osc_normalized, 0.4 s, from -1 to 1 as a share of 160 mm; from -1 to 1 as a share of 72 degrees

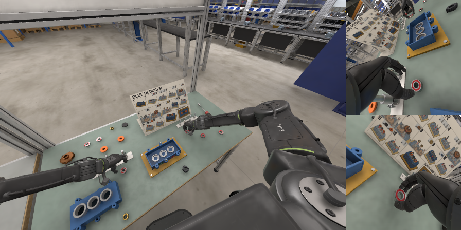R 545 -290 910, 0 0 -100, 98 21 0, 29, tips 13 18 104, 21 60 105, 6 60 105, -8 35 48, -18 35 43. L 452 154 921, 0 0 -100, -68 74 0, 48, tips 13 -9 105, 20 -69 106, 5 -69 105, -8 -34 56, -18 -33 50. Base. Head -20 45. Camera 131 -28 1562, 66 -24 -71, -34 -94 0

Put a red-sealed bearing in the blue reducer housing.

[0.000, 0.000, 0.000, 0.000, 0.000, 0.000, 0.64, 0.000, 0.000, 0.000, 0.000, 0.000, 0.000, 0.000, 0.000, 0.000, -0.006, 0.010, -0.011, 0.000, 0.000, 0.000, 0.002, 0.002, -0.009, 0.000, 0.000, 0.000, -0.19, 0.000, 0.000, 0.000, 0.000, 0.000, 0.000, 0.000, 0.000, 0.000, 0.000, 0.000, 0.000, 0.000, 0.000, 0.000, 0.000, 0.000, 0.000, 0.000, 0.000]
